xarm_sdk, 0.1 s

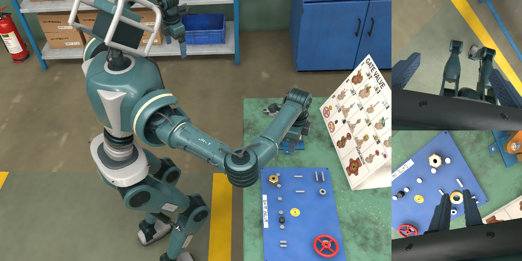R 413 -430 166, -1 0 -100, 83 55 -1, 20. L 314 161 287, 0 0 -100, 0 -100 0, 110. Base. Camera -250 -1054 1196, 31 62 -72, 84 -53 -9
right.set_servo_cartesian([413.3, -430.3, 165.6, -179.6, -0.1, 123.5])
right.set_gripper_position(155)
left.set_servo_cartesian([313.6, 160.5, 286.9, -179.9, -0.1, 0.1])
left.set_gripper_position(850)
base.move(0.0, 0.0, 0.0)

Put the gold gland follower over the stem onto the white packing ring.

right.set_servo_cartesian([445.3, -390.4, 184.6, -179.8, 0.0, 123.5])
right.set_gripper_position(91)
left.set_servo_cartesian([313.6, 160.7, 286.6, -180.0, -0.1, 0.1])
base.move(-0.2, -0.1, 0.0)
